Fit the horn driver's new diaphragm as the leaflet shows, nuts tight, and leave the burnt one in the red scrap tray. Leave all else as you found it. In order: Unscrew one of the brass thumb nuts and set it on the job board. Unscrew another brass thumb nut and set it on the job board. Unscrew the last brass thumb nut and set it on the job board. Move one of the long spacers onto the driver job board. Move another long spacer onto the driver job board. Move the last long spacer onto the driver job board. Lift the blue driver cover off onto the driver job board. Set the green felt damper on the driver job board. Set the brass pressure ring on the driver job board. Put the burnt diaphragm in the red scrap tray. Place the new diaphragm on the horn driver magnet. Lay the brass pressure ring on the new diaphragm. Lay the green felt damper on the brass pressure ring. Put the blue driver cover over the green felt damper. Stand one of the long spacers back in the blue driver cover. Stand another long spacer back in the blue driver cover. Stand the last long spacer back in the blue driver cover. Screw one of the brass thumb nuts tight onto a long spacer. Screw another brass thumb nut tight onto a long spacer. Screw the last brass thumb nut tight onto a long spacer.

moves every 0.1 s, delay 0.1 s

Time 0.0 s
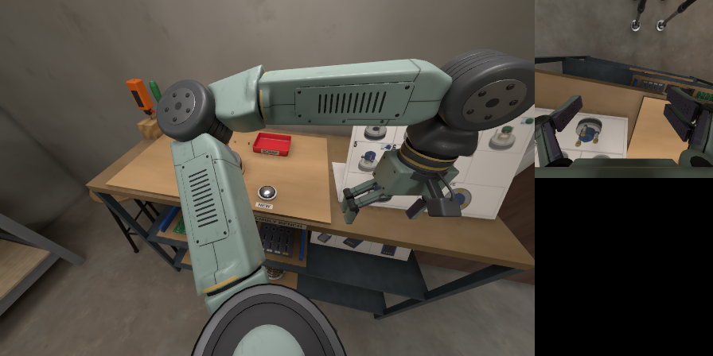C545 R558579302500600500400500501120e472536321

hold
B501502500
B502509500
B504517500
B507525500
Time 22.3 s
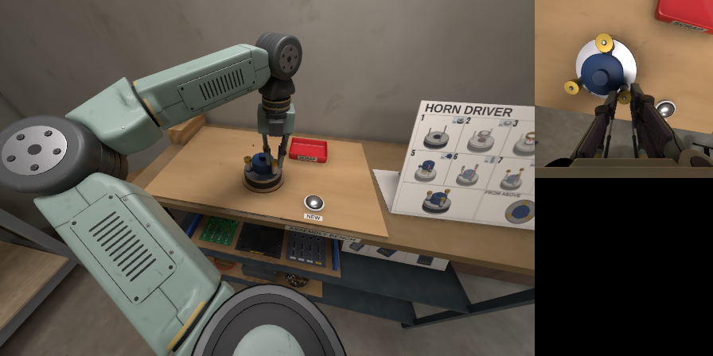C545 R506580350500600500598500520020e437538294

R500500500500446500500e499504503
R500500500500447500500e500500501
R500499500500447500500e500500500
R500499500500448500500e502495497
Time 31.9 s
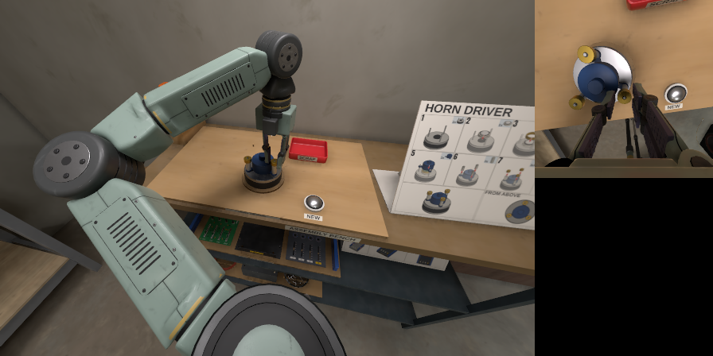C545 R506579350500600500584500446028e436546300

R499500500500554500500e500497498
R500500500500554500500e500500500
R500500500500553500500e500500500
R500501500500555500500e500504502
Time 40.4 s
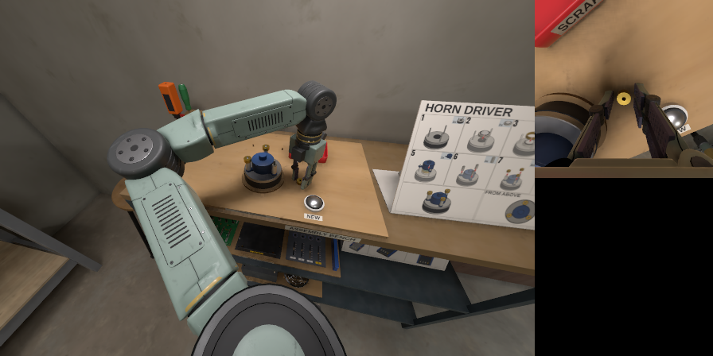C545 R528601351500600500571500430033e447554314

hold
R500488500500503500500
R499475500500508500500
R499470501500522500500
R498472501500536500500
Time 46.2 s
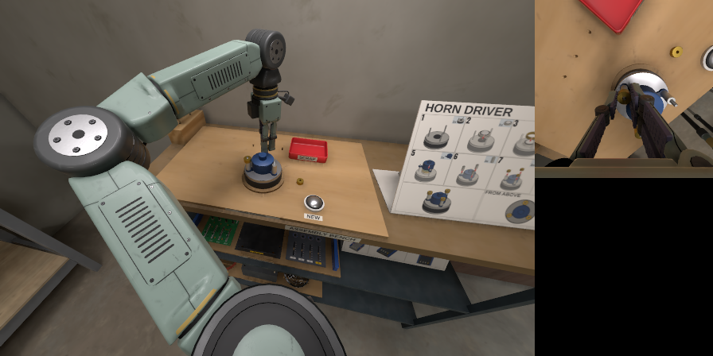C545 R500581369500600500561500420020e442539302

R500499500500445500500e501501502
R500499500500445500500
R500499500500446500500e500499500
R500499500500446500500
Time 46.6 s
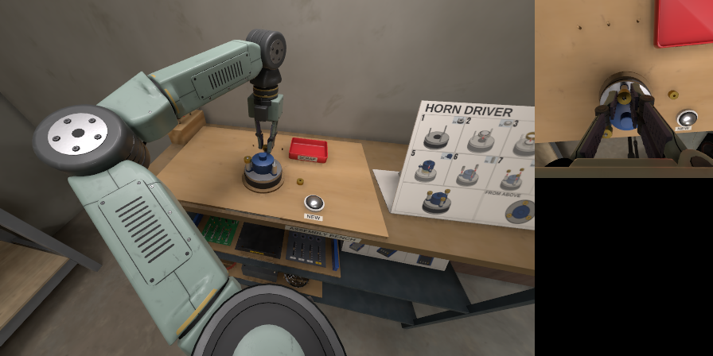C545 R499581369500600500600500491020e442539302

R500499500500446500500e500501501
R500499500500445500500e500500500
R500499500500446500500e500502501
R500499500500446500500e501499499
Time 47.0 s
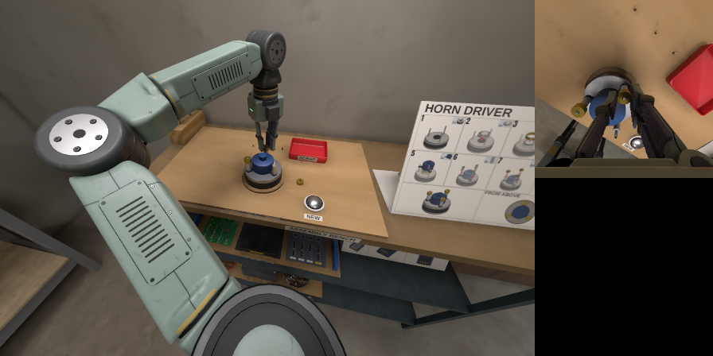C545 R500581369500600500575500566020e442539302

R500499501500446500500e500502501
R500499501500446500500e500498499
R500499501500448500500e500501501
R500499501500456500500e500502501
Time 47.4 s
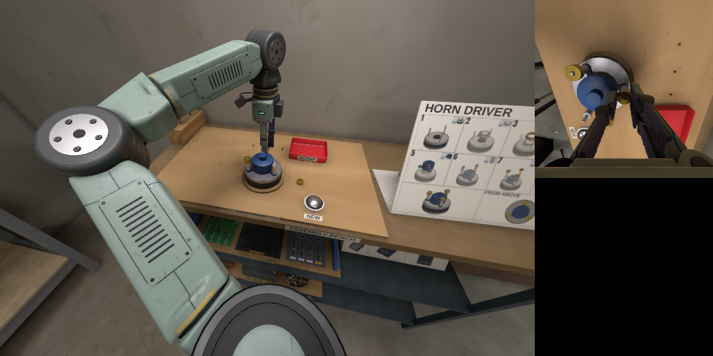C545 R500581369500600500505500600020e442539302

R499499501500467500514
R499499501500481500507
hold
R500500500
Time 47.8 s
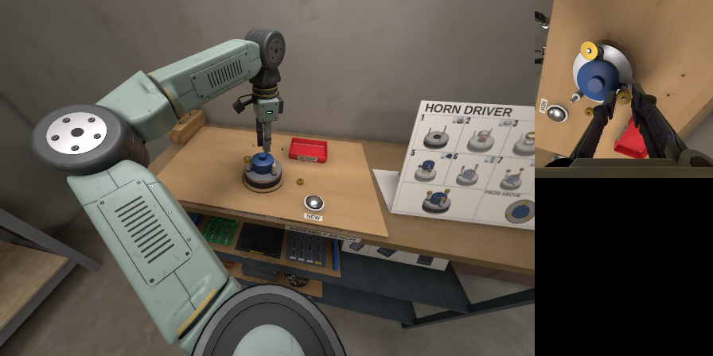C545 R499580369500600500473500596027e442538301

R501500500500503500500
R500500500500513500500
R500500500500525500500
R500500500500539500500
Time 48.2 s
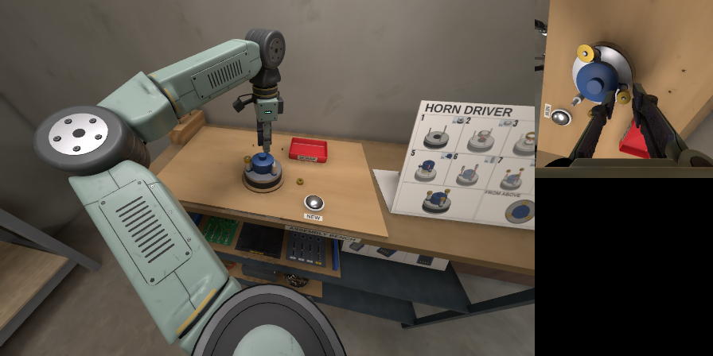C545 R499580369500600500486500599027e442538302

R500500500500549500500
R500500500500553500500
R500500500500554500500e498518509
R500500500500555500500
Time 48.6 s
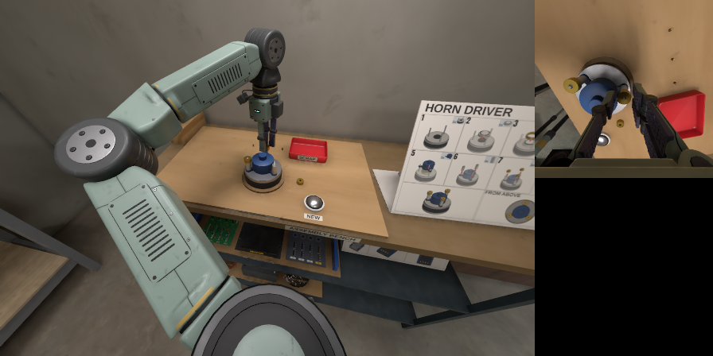C545 R499580369500600500565500576027e441546306

R500501500500553500500e500502501
R500500499501554500500
R500500499501554500500e500496498
R500500500500554500500
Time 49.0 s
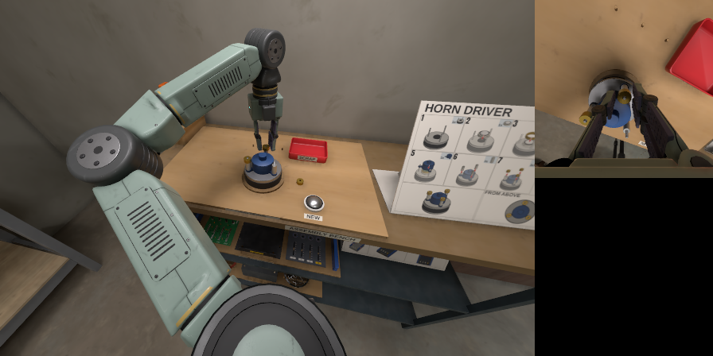C545 R500580369500600500600500505027e441547306

R500500500500554500500e500504502
R500500501500553500500e501498500
R500500500500553500500
R500500500500554500500e500498499
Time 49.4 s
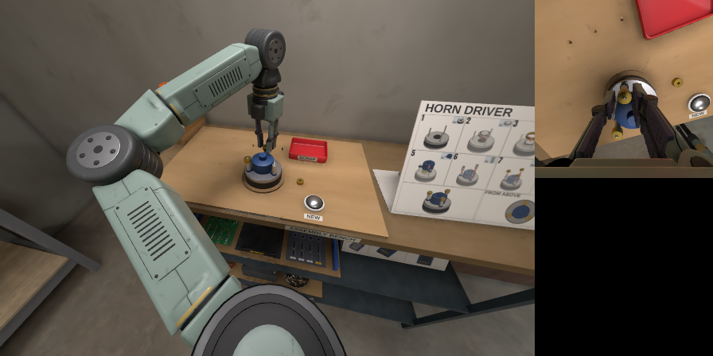C545 R499580369500600500572500430027e441548306

R500501500500553500500e500498499
R500500500500553500500e501496499
R500500500500554500500e500499499
R500500500500554500500e500502501
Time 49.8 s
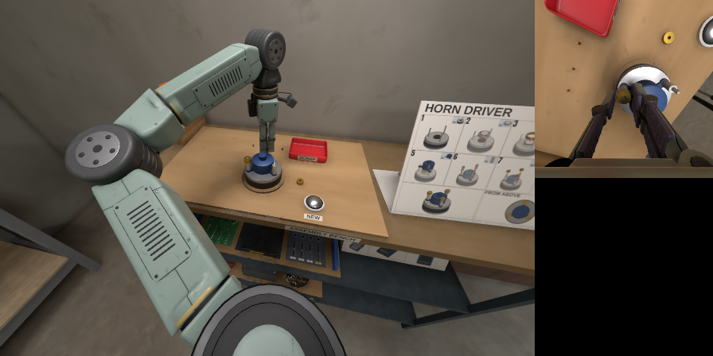C545 R500580369500600500509500400027e441547306

R500500500500554500500e500499499
R500500500500554500500
R500499500500553500500e499502500
R500500500500555500500e500499500
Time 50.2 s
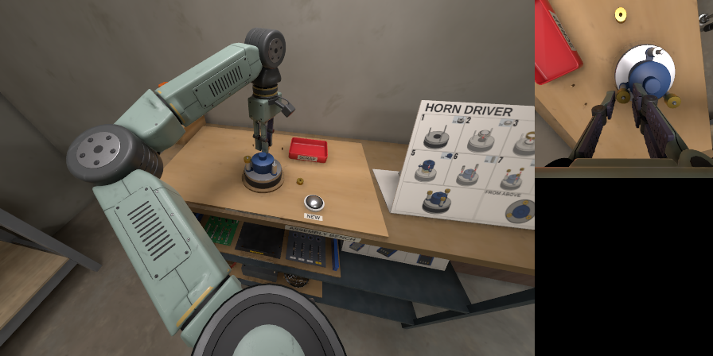C545 R500580369500600500434500425027e441548306

R500500500500554500500e500500500
R500501500500554500500e500498499
R500500500500552500500
R500500500500544500500
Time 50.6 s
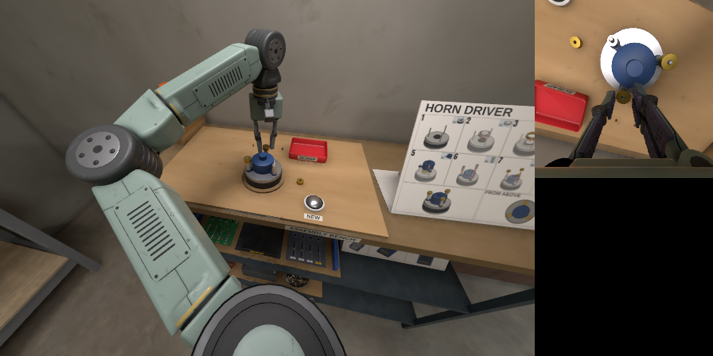C545 R499580369500600500400500506027e441548306

R500501500500532500500
R500500500500518500500
hold
hold
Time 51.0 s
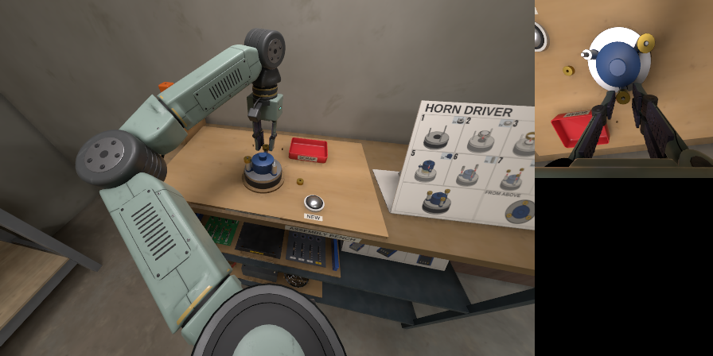C545 R499580369500600500407500536027e441551308

R500501500500500500484
hold
hold
hold
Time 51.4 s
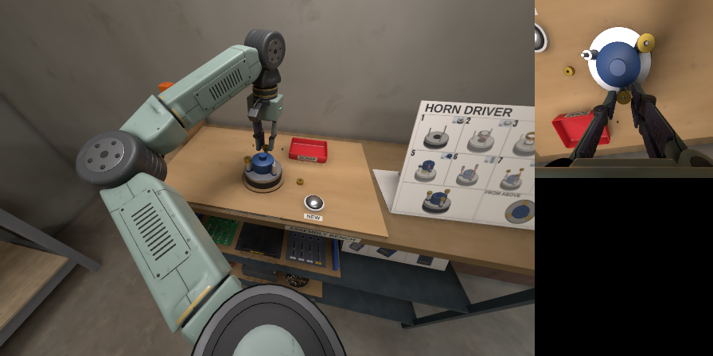C545 R500580369500600500407500537021e441551308

hold
hold
hold
hold
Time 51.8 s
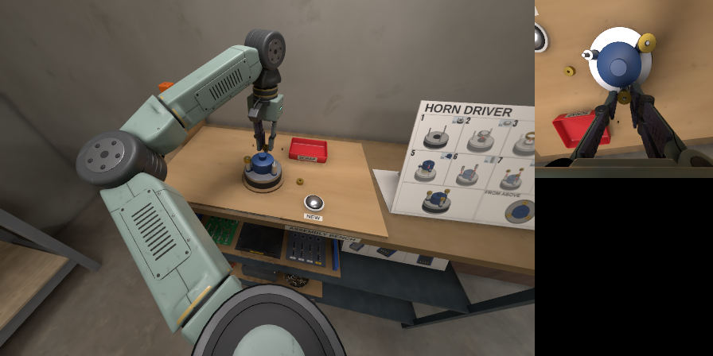C545 R500580369501600500407501537020e441551308

hold
hold
R499500501500487501500
R499499501500473501500
R499499501500460500500e500486493
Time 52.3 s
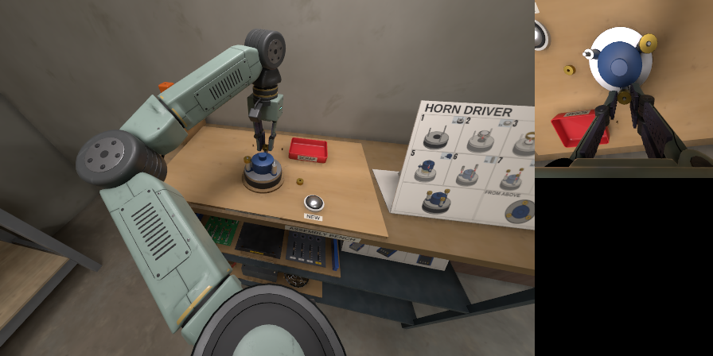C545 R500580369500600500403500524020e441550307

R499499500500450500500
R499499500500446500500
R499499500500445500500
R499499500500445501500
